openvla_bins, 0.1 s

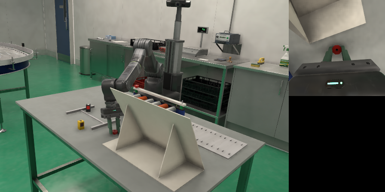R -149 175 1219, 8 99 9, -86 11 -50, 29. Base. Camera 569, 6 -95 -31

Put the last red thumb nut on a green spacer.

129 119 126 128 128 128 31 128 128 128
